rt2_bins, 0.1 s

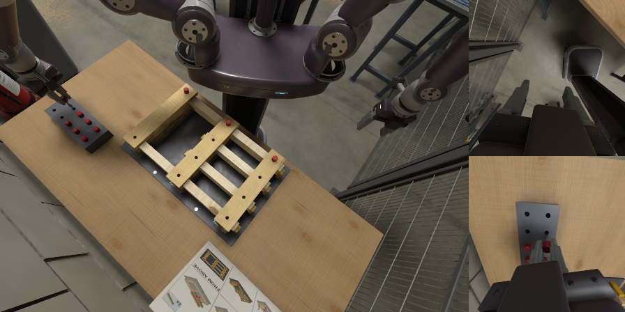R 155 -651 112, 1 -1 -100, -93 36 -1, 16. L 188 402 157, 0 0 -100, -20 -98 0, 69. Base. Camera 562 -85 768, -36 4 -93, -6 100 7

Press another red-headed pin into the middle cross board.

0 131 140 141 128 128 128 254 128 128 128 128 128 128 67 128 128 128
